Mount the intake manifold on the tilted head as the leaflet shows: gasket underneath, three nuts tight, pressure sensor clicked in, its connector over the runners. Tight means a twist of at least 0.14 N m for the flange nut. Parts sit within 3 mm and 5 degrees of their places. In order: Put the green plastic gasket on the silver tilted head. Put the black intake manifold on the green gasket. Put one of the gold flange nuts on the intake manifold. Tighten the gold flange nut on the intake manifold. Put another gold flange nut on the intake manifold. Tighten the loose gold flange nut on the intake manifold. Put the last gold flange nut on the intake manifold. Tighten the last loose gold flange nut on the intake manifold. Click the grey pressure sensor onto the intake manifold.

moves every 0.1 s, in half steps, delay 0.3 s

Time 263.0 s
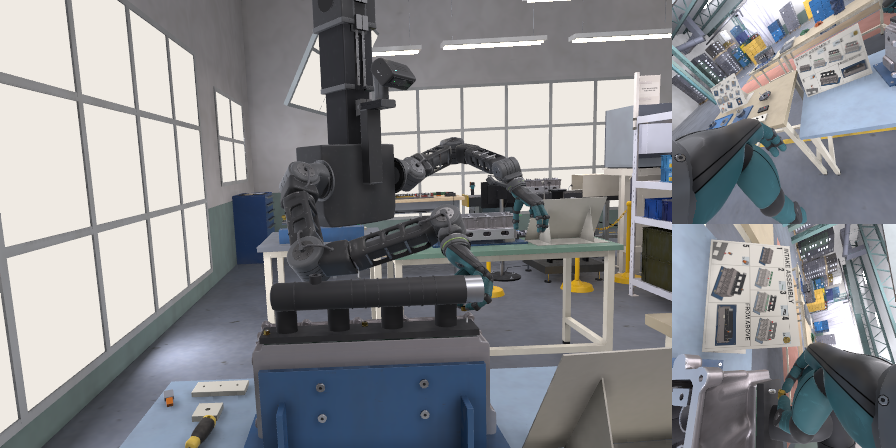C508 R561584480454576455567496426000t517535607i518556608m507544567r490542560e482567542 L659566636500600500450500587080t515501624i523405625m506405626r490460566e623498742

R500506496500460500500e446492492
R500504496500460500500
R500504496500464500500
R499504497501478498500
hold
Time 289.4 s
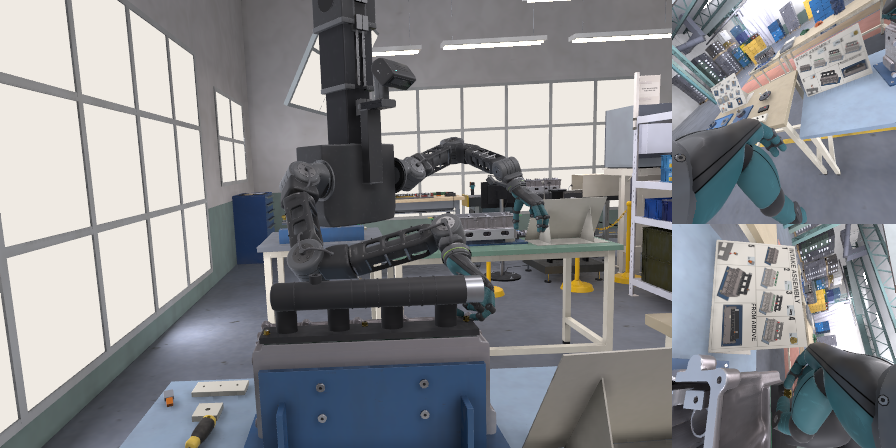C508 R562589480455577455567496426005t518533606i518562607m507543574r490540566e481569543 L659566636500600500450500587080t515501624i523405625m506405626r490460566e623498743

R525498487
R521498504
R520498513e514496500
R523498520
R512500526t502502499
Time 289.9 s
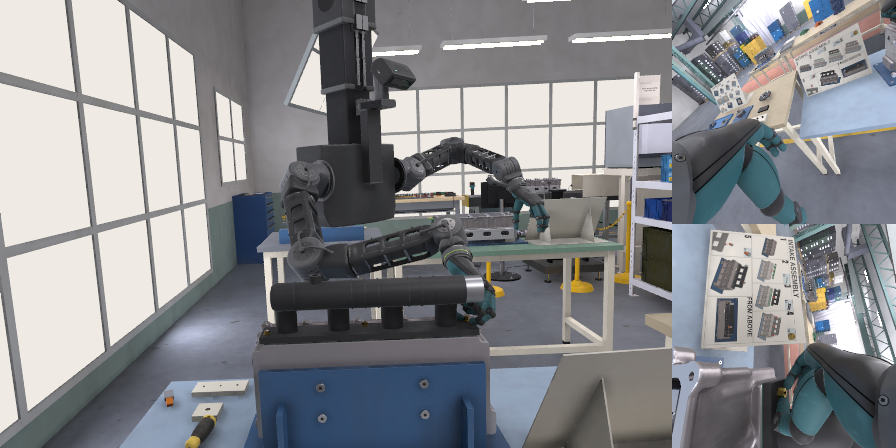C508 R561589475453576455566497425006t517532606i518561608m507543574r490540566e482567543 L659566636500600500450500587080t515501624i523405625m506405626r490460566e624498742

R492504528t503503498
R478502512
R477500492
R474500481t499500500
R470500476
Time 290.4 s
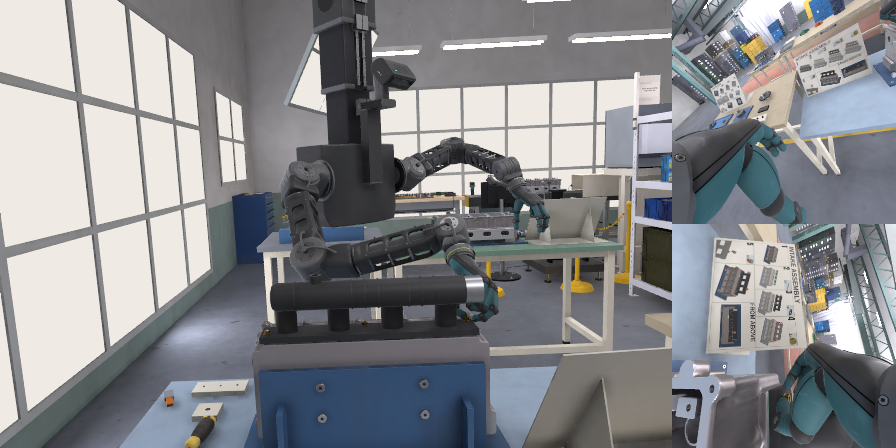C508 R563589480454577455567496426005t517532606i518561608m507543574r490540566e482568543 L659566636500600500450500587080t515501624i523405625m506405626r490460566e623498742

R487502473t499499501
R516500475
R526498486
R521498504
R520498513
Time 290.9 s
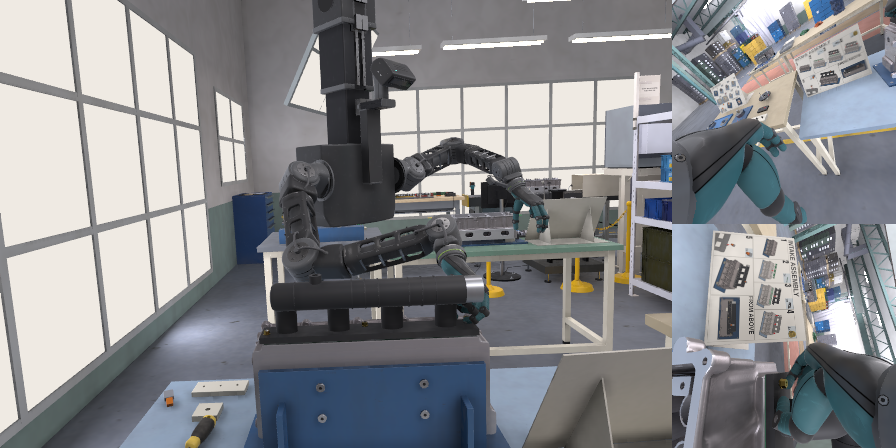C508 R558589476454576455567497426005t517533606i518562608m507543574r490540566e479568543 L659566636500600500450500587080t515501624i523405625m506405626r490460566e623498742

R523500520t502502499
R511502528
R491502530t504503498
R478502512t502503498
R477502492
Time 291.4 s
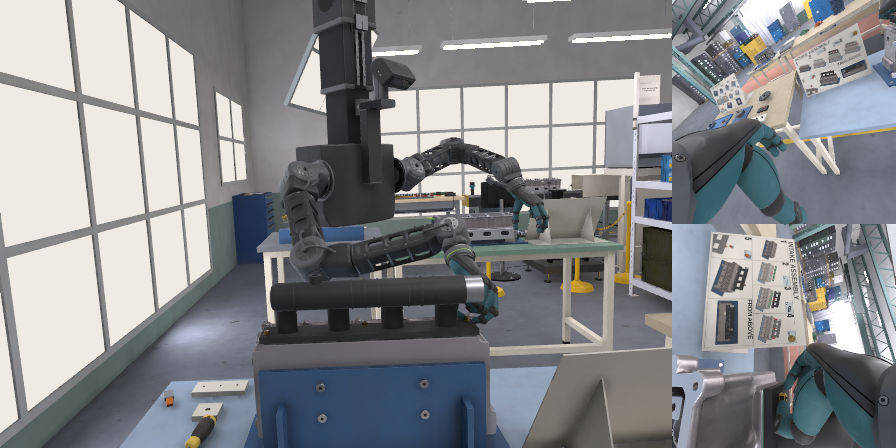C508 R563589476453576455566497425007t515530608i518561608m507543574r490540566e484567543 L659566636500600500450500587080t515501624i523405625m506405626r490460566e624498742

R477502483t499500500
R476504482
R493502477t499499501i500497499
R517500473
R525498487t500499501
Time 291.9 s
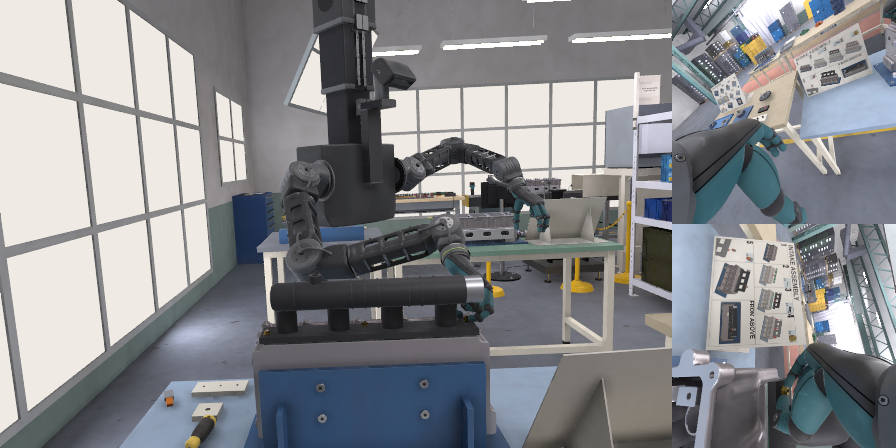C508 R560589478454577455567496426005t518534605i518564608m507543574r490540566e480568543 L659566636500600500450500587080t515501624i523405625m506405626r490460566e623498742

R520498506
R520498513i500501500
R523500520e514498500
R511502528t503501498e497502501
R494502532
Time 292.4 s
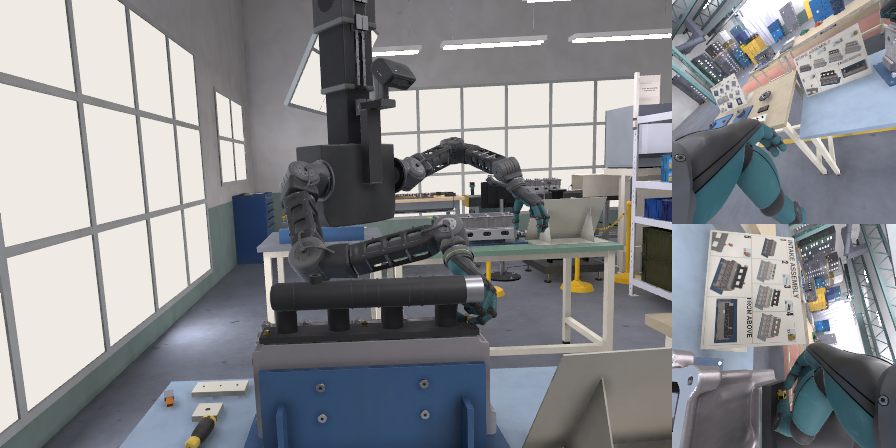C508 R561589475453576455566497425006t516531607i518561607m507543574r490540566e483567543 L659566636500600500450500587080t515501624i523405625m506405626r490460566e624498742

R480502513t503502498
R477502492
R475500479t500501500
R471500475t499500501i499499502
R481500467
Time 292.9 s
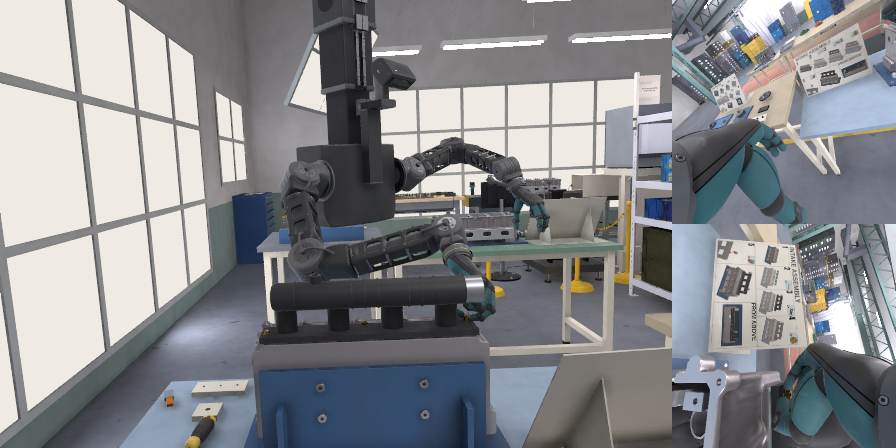C508 R562590480454577455567496426006t518532606i518563607m507543574r490540566e481568543 L659566636500600500450500587080t515501624i523405625m506405626r490460566e623498742

R509502470
R524500489
R521500504
R520500513t501500500
R523500520i500500499
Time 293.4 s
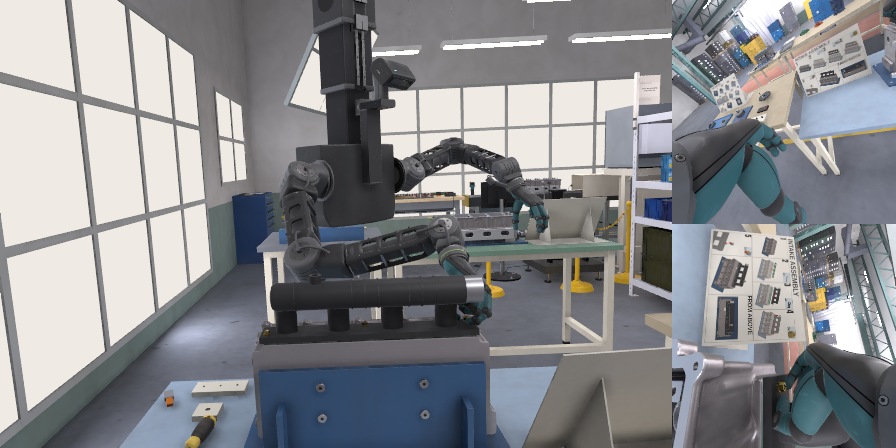C508 R559590475453576455567497425005t517533606i518561608m507543574r490540566e481567542 L659566636500600500450500587080t515501624i523405625m506405626r490460566e623498742

R512502529t503502499
R492502531t504502498
R478502512t503502498
R477502492
R477502483t499500500
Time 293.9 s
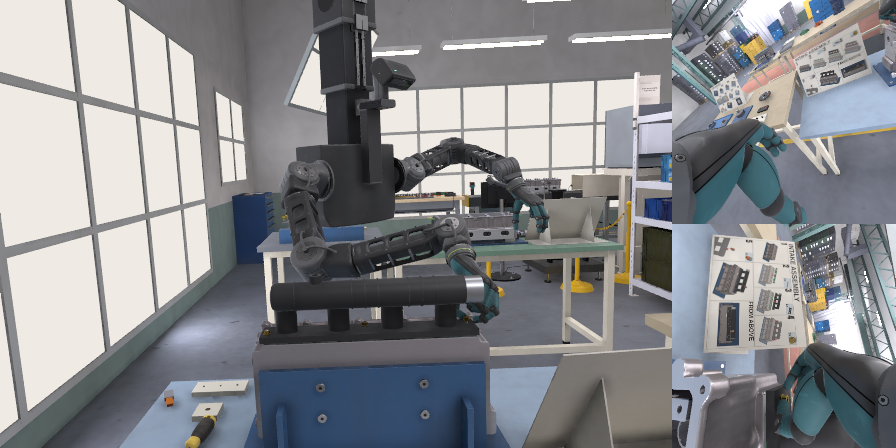C508 R563589478454577455567497426006t516531607i518561608m507543574r490540566e484568543 L659566636500600500450500587080t515501624i523405625m506405626r490460566e623498742

R476504482
R493502477t499499501i501497500
R516500475i500499500
R525500487t500502500i500498499m500500499r500500499
R520500506t501504499i500498499m500500497r500500497
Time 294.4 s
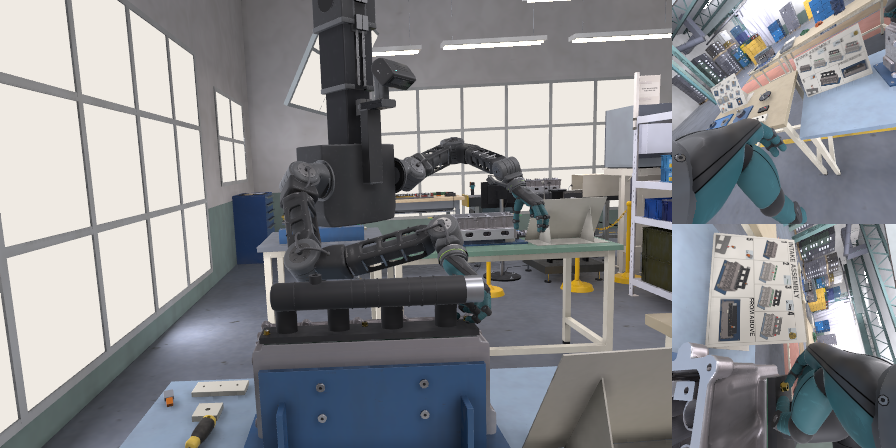C508 R558590477454577455567497425005t518533605i518563608m507543574r490540566e479568543 L659566636500600500450500587080t515501624i523405625m506405626r490460566e623498742

R520500513
R523500520t502500500i500502501m499500501r500500501
R512500529e499502502
R496502533t505501498e483506501
R481502514e477504499
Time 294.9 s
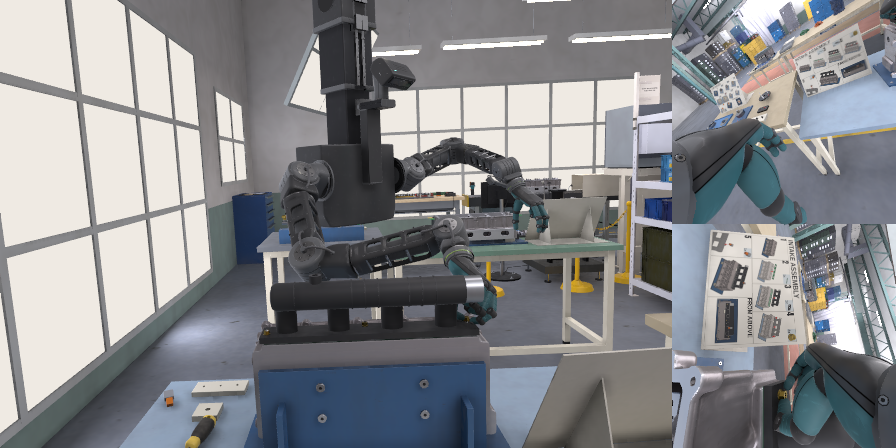C508 R561590475453576455566497425004t515532607i518559606m507543572r490540564e483567543 L659566636500600500450500587080t515501624i523405625m506405626r490460566e624498742

R477502492
R476502482t500500501i500498500
R474504481t499500501
R485504483t499500501i500497500
R502502485t499499501
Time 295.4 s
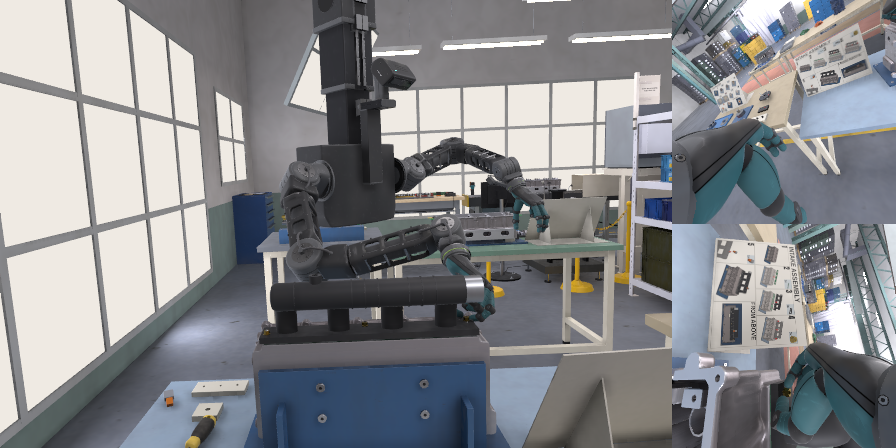C508 R561589479454577455567496426006t519532605i518564608m506543574r490540566e481568543 L659566636500600500450500587080t515501624i523405625m506405626r490460566e623498743

R508502488
hold
R500502500
Ri499500500
hold
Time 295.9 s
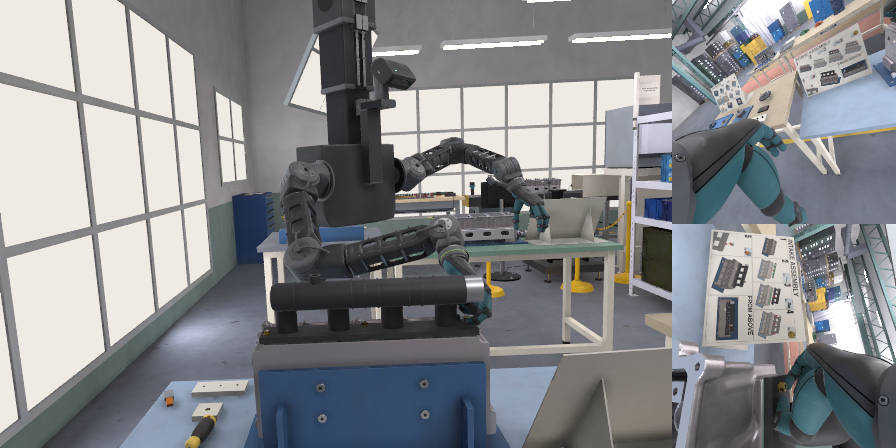C508 R559590475454577455567497425005t517532606i518561608m506543574r490540566e480567542 L659566636500600500450500587080t515501624i523405625m506405626r490460566e623498742

hold
R504500490t501499501
R508500484
R515500495
R522498507i500501500
R527500517t502499501
R527502524
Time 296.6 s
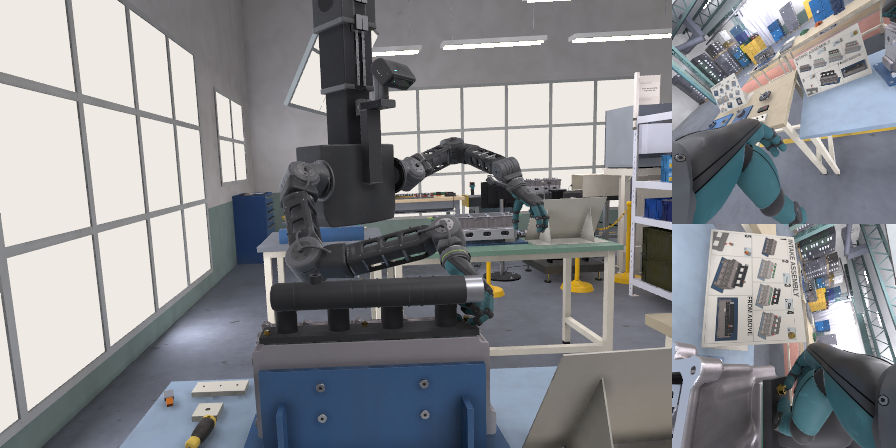C508 R560590475454576455567497426004t516532606i518561607m506543574r490540565e481567542 L659566636500600500450500587080t515501624i523405625m506405626r490460566e623498742

R515502533t504501499
R496502533t505502498
R476504511
R470502488
R472500477t499500500i500500501
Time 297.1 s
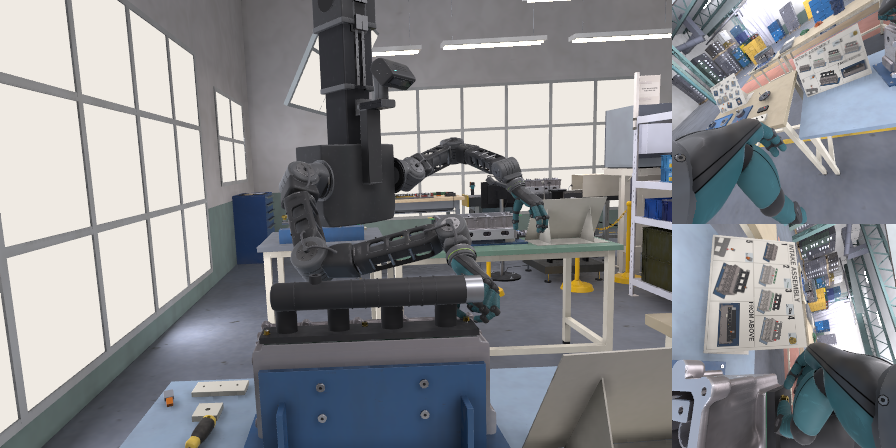C508 R564589478454577455567497426007t516531608i518562607m506543574r490540566e484568543 L659566636500600500450500587080t515501624i523405625m506405626r490460566e623498742

R467500470
R476498459i499500503
R489498450t498501501
R499502464
R522500507
